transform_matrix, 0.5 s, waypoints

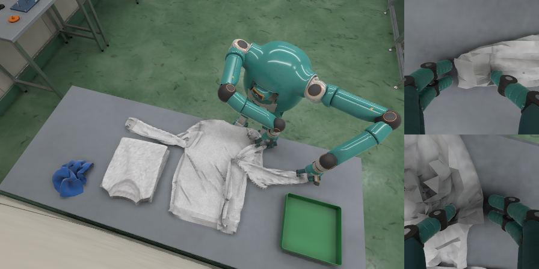R 344 160 18, 3 -4 -100, -59 81 -5, 42, tips 0 -30 145, 12 30 146, -12 30 146. L 378 434 19, 2 -4 -100, 42 -91 4, 50, tips 0 34 145, 12 -33 146, -12 -33 147. Base. Camera 1025 198 1218, -38 -27 -88, -59 81 1
right matrix: -0.810 -0.586 0.029 0.344 -0.586 0.809 -0.041 0.160 0.001 -0.050 -0.999 0.018; gripper: 0.042; thumb: 0.000 -0.030 0.145; index: 0.012 0.030 0.146; middle: -0.012 0.030 0.146
left matrix: 0.907 0.421 0.018 0.378 0.421 -0.906 -0.037 0.434 0.001 0.041 -0.999 0.019; gripper: 0.050; thumb: 0.000 0.034 0.145; index: 0.012 -0.033 0.146; middle: -0.012 -0.033 0.147
base: 0.000 0.000 0.000

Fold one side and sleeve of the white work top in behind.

right matrix: -0.810 -0.586 0.010 0.346 -0.586 0.810 -0.015 0.156 0.000 -0.018 -1.000 0.017; gripper: 0.008; thumb: 0.000 -0.010 0.140; index: 0.012 0.013 0.143; middle: -0.012 0.014 0.143
left matrix: 0.907 0.421 0.008 0.380 0.421 -0.907 -0.019 0.431 0.000 0.020 -1.000 0.019; gripper: 0.019; thumb: 0.000 0.015 0.141; index: 0.012 -0.019 0.144; middle: -0.012 -0.018 0.144
